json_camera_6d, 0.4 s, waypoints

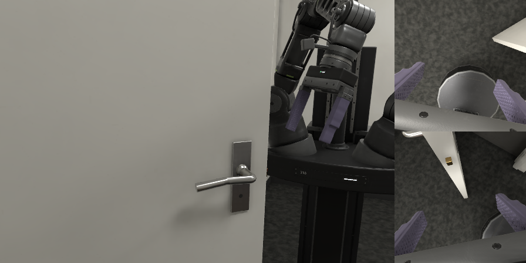R 247 -2 815, -37 93 7, -36 -21 91, 110. L 449 43 681, 0 97 23, -91 -10 40, 110. Camera 1264, 0 -97 -23
{"right": {"position": [0.247, -0.002, 0.815], "rotation": [-0.857, -0.305, -0.415, -0.363, -0.215, 0.907], "gripper": 0.110}, "left": {"position": [0.449, 0.043, 0.681], "rotation": [-0.410, 0.208, -0.888, -0.912, -0.098, 0.399], "gripper": 0.110}}

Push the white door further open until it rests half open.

{"done": true}
